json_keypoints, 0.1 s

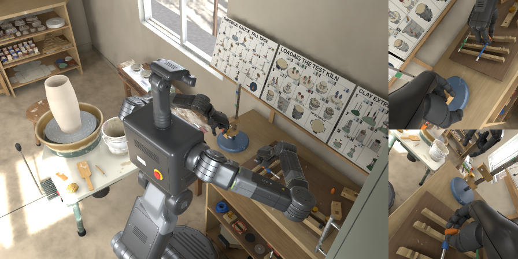R 412 -223 96, 15 -2 -99, 18 98 0, 8, tips 15 35 125, 24 58 126, 6 59 126, -10 41 60, -21 40 54. L 365 25 176, -1 6 -100, -86 52 4, 15, tips 15 -25 125, 16 -68 125, 6 -43 74, -10 -40 66, -21 -39 60. Base. Camera -613 -739 1315, 54 51 -67, 69 -72 0
{"right": {"points": [394.0, -220.1, 214.9, 409.5, -236.8, 96.2, 414.7, -209.0, 96.4], "thumb": [15.2, 35.0, 125.0], "index": [24.1, 58.0, 125.7], "middle": [5.9, 58.8, 125.9], "ring": [-10.4, 41.4, 59.7], "little": [-21.5, 40.2, 54.3]}, "left": {"points": [366.3, 18.2, 295.5, 349.9, 34.1, 176.4, 380.2, 15.8, 175.1], "thumb": [15.2, -25.2, 124.8], "index": [15.5, -68.2, 125.3], "middle": [6.1, -42.9, 73.9], "ring": [-9.8, -40.1, 65.8], "little": [-21.0, -38.8, 59.9]}, "base": [0.0, 0.0, 0.000]}

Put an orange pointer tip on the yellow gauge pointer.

{"right": {"points": [388.2, -167.8, 206.9, 404.6, -178.1, 88.0, 406.6, -158.2, 88.2], "thumb": [15.2, 42.1, 123.0], "index": [22.8, 55.0, 124.8], "middle": [5.8, 54.3, 124.1], "ring": [-9.7, 40.9, 60.3], "little": [-21.0, 40.1, 54.2]}, "left": {"points": [366.4, 18.0, 295.6, 350.0, 34.0, 176.5, 380.3, 15.7, 175.1], "thumb": [15.5, -25.3, 124.8], "index": [15.2, -68.2, 125.3], "middle": [5.7, -43.3, 73.6], "ring": [-9.9, -40.6, 65.2], "little": [-20.8, -39.2, 59.6]}, "base": [-0.2, -0.1, 0.000]}
